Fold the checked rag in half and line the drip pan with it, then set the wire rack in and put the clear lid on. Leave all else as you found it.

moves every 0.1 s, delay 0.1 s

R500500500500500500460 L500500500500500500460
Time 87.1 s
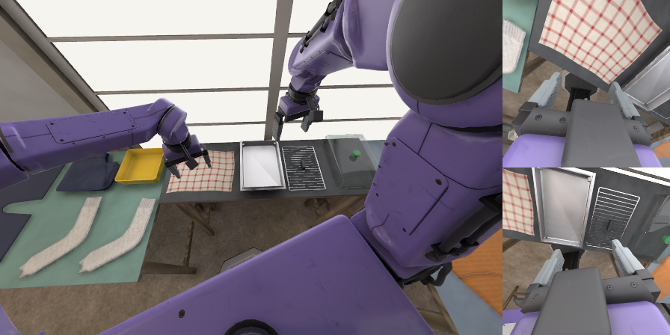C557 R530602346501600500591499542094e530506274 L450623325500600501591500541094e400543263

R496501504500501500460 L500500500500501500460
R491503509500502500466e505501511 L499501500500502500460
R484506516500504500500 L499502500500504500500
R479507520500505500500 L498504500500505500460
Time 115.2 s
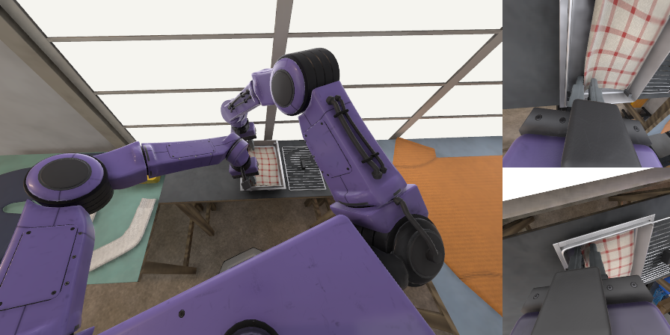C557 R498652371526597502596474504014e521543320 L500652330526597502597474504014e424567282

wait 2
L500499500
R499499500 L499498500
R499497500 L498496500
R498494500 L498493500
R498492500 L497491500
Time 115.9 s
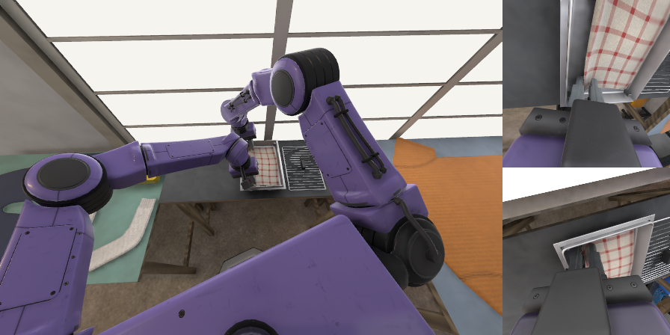C557 R497651371526597502596474504014e521543320 L499651330526597502597474504014e423567282

R497490500 L497490499
R497489500 L496488499
R496487500499500500500e504495500 L496487499499500500500
R496486500 L495485500
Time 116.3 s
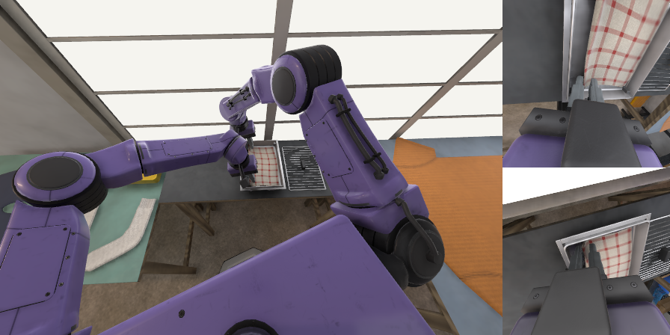C557 R496648371526597502596474504014e522541319 L498648329526597502597474504014e422565282

R496484500 L494484500499500501500
R495483500500500501500 L494482500500500502500
R495481500500500502500 L494481499
R494480499 L494480499500500502500
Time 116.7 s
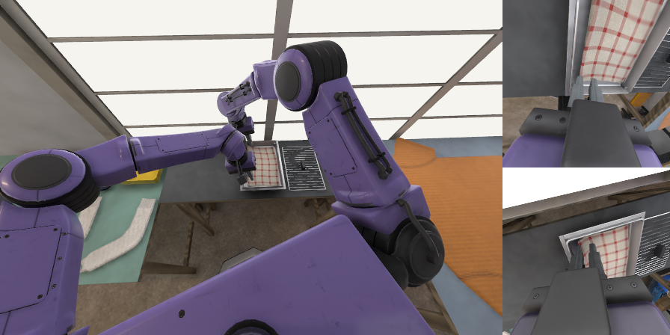C557 R495644371526597501597474505014e523540319 L497643329525597502597475504014e421563281

R494480499500500502500 L494479498500500502500
R494480499500500502500 L494479499500500502500
R494480500 L494479500500500502500
R495480500500500502500 L494480500500500502500
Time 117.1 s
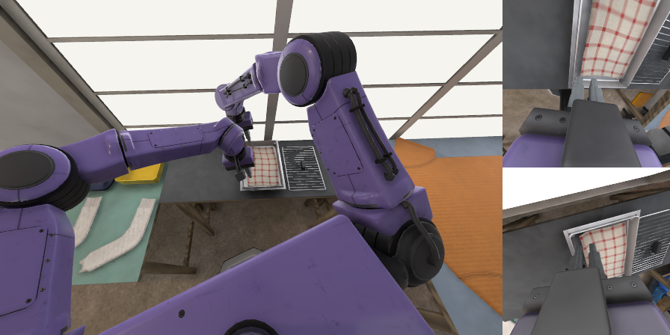C557 R493638371523597501597477505014e524536317 L495636329523597502597477504014e420558280

R495481500 L495482500
R495484500 L496485499499500502500
R496489500499500501500 L497490499
L498494500
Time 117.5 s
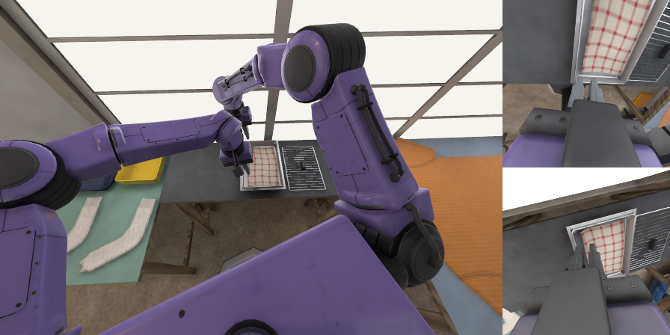C557 R492633371522598501597478504014e525534316 L493632329521598502598479504014e419555279

hold
R500499500
hold
hold
R508499500500500501526 L497499499500500500540
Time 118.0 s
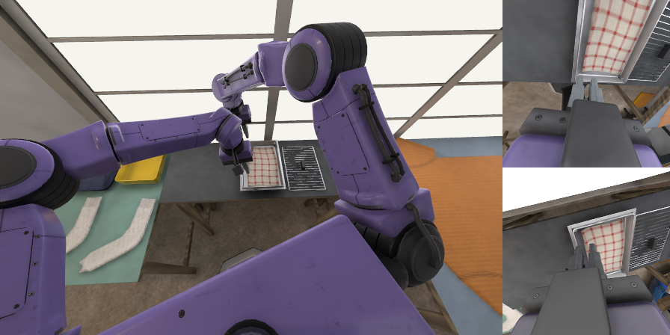C557 R491632371522598500598478505014e525533316 L493631329521598501598479504014e419554279

R516499500 L493498499500500500540
R525498499500501502500 L489496499501500500540
R530498498500500503500 L486495498501500500540
R534497497501500504500 L484495498500500500540
